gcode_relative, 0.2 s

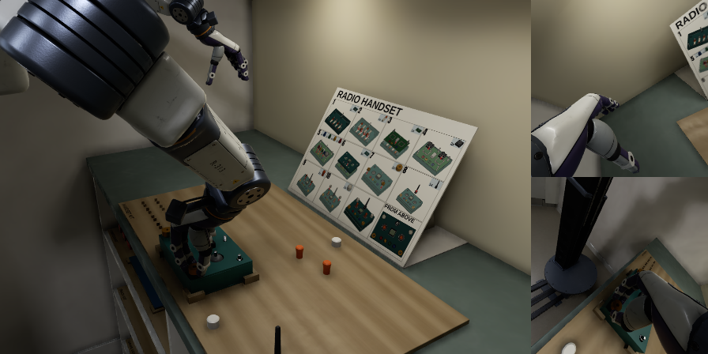R 291 -336 67, 0 0 -100, -21 98 0, 15, tips 15 31 124, 24 61 125, 6 62 126, -10 42 57, -22 41 52. L 664 167 269, 0 0 -100, -100 1 0, 96, tips 15 12 123, 21 -106 124, 4 -106 125, -13 -106 122, -28 -104 102. Base. Camera 21 -934 509, 53 75 -39, 82 -58 0

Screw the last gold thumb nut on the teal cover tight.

T1 G91 G1 X-0.3 Y0.7 Z-0.1 A-0.4 B-0.3 C5.4 S20.1
T1 M100 (thumb) 0.5 -4.7 0.1
T1 M100 (index) 0.4 2.4 -0.1
T1 M100 (middle) 0.0 3.2 -0.9
